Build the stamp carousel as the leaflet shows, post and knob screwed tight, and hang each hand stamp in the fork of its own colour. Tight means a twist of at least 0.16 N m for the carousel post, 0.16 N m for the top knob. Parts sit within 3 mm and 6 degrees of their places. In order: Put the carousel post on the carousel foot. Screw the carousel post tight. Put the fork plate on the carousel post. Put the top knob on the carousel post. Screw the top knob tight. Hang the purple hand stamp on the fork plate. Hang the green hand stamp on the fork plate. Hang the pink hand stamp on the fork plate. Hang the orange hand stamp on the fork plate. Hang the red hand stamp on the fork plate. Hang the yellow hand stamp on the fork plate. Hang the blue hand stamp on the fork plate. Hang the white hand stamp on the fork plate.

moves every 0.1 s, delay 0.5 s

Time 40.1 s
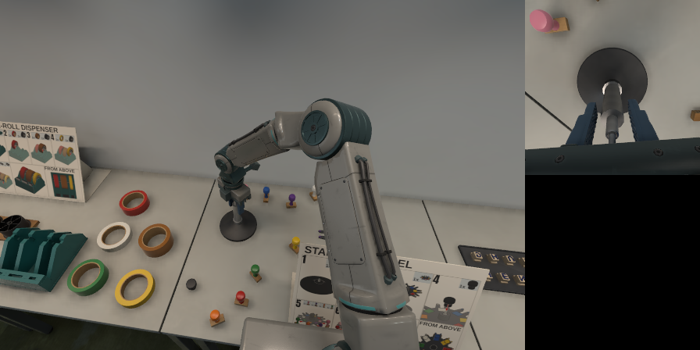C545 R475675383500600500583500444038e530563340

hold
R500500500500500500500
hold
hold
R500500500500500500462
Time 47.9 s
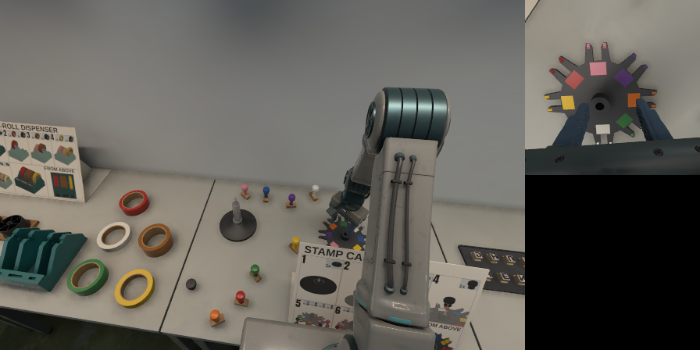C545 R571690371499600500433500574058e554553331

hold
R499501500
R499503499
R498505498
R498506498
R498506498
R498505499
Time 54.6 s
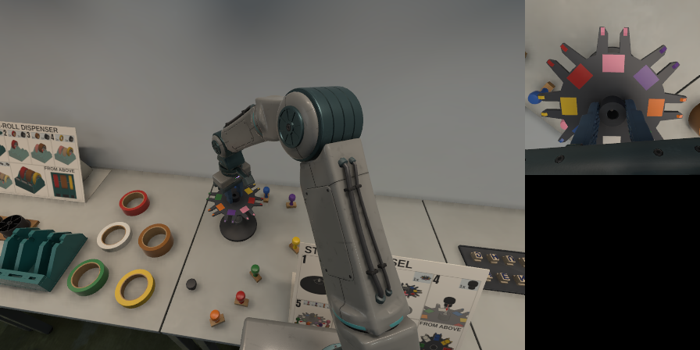C545 R474661383500600500428500431031e516549326

R500505500
R500504500
R500504499
R500505499
R500504499
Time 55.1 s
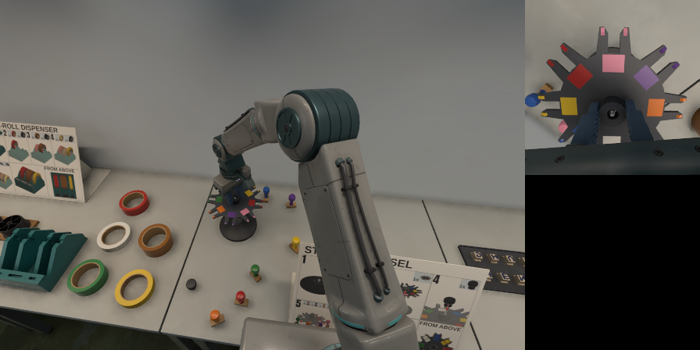C545 R474664383500600500428500431031e516551327

hold
hold
R500501499500500500521
hold
hold
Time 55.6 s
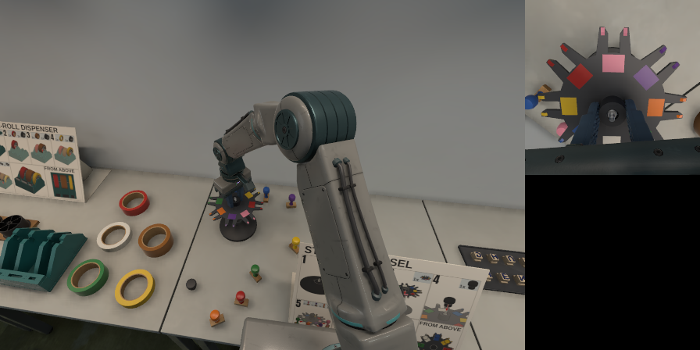C545 R474666383500600500428500431031e515552328

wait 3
R500491500
R500482500
R499476498500498500500
R496476493500494500504
R489483480500489500500
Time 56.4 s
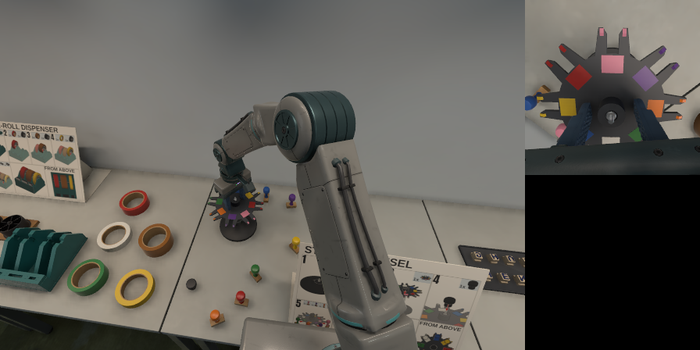C545 R474667383500600500428500431052e515552328

R481491468500484500500
R476501459500479500500
R475509456500476500500
R476515456500474500500
R476519457500473500500
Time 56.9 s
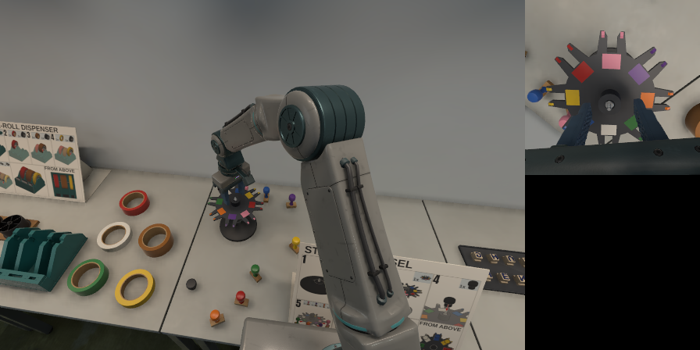C545 R473657380500600500432500427056e517546323

R477524458500471500500
R478528460500470500500
R478530463499469500500
R479533464499467499500
R479534466500467500500
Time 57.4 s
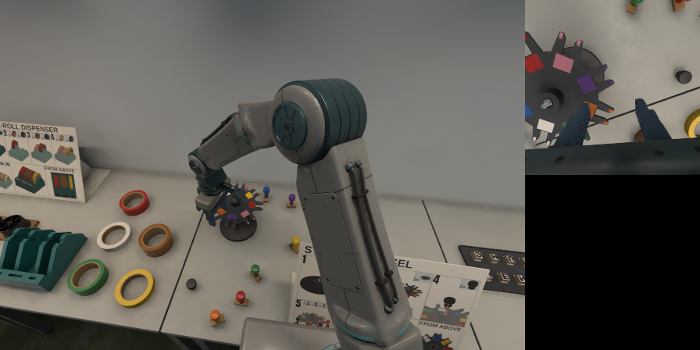C545 R460660359500600500467500406056e511543318

R480535467500470500500
R483533472500477500500
R486529479500484500500
R492521488500491501500
R497514494
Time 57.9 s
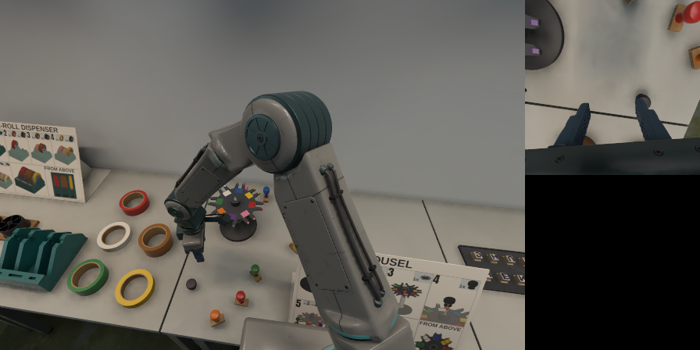C545 R449676339501600500524499403056e500551320

R500507498
hold
hold
hold
hold
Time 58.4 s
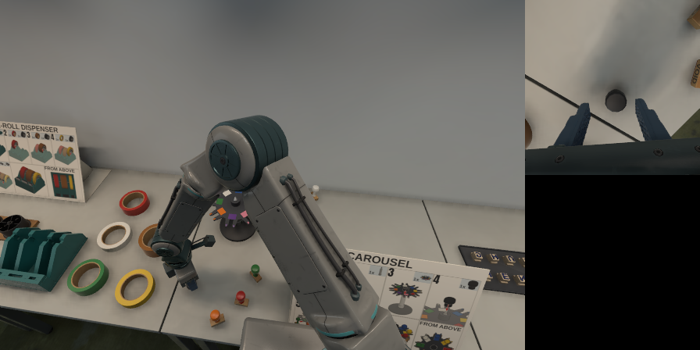C545 R442691328500600500554500416056e490559321

R500500500
R500502500
R501504500
R501506499
R501506499
R500506499
R500505499
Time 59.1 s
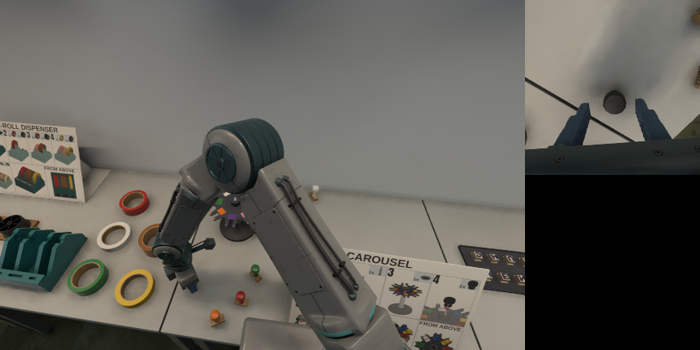C545 R442693327500600500553500415056e489560321

R501505499
R501506499
R501506499
R500505500
R500503500
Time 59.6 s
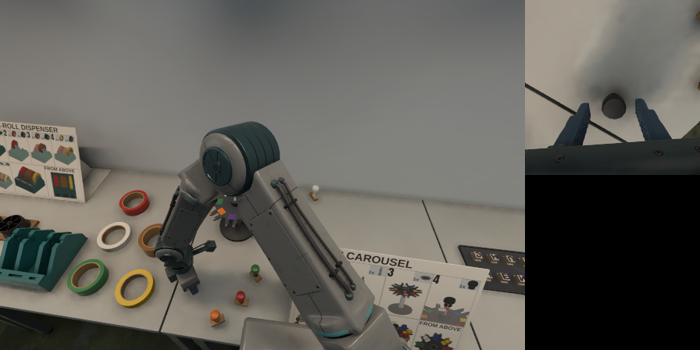C545 R442696327500600500553500415056e488562322

hold
hold
hold
R500500500500500500460
R500500500500500500460
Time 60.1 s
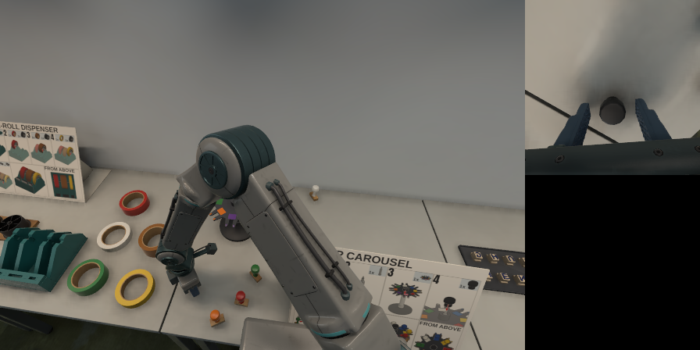C545 R442698327500600500553500415056e487563322

R500500500500500500461
hold
hold
hold
R500491500
R501481501500498500500
